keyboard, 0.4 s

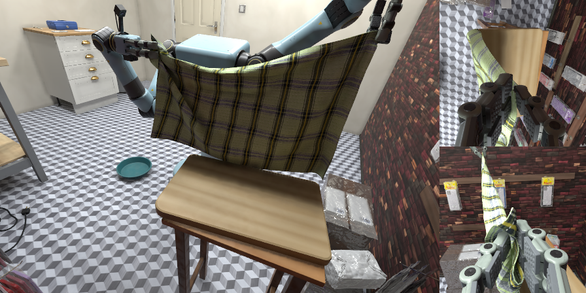R -179 104 674, 87 0 -50, -50 0 -87, 3. L 354 21 514, -9 95 -30, -28 -31 -91, 2. Camera 1174, 4 54 84, 100 -7 0

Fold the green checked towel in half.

R> a23 f31 s18 i2 e2 l1 x3 L> a20 f33 s18 x2
